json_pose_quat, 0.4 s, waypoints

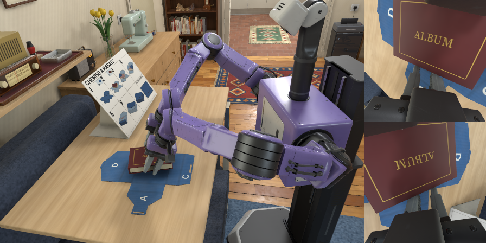R 567 -73 51, 47 1 -88, 88 1 47, 23. L 563 66 51, 46 0 -89, -89 -1 -46, 23. Base. Camera 457 771 685, -2 -84 -54, -100 7 -7
{"right": {"position": [0.567, -0.073, 0.051], "rotation": [0.168, 0.680, 0.692, 0.173], "gripper": 0.023}, "left": {"position": [0.563, 0.066, 0.051], "rotation": [0.167, -0.691, 0.683, -0.169], "gripper": 0.023}, "base": [0.000, 0.000, 0.000]}

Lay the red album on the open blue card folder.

{"right": {"position": [0.588, -0.062, 0.052], "rotation": [0.135, 0.558, 0.792, 0.207], "gripper": 0.022}, "left": {"position": [0.535, 0.057, 0.050], "rotation": [0.186, -0.792, 0.563, -0.143], "gripper": 0.022}, "base": [0.000, 0.000, 0.001]}
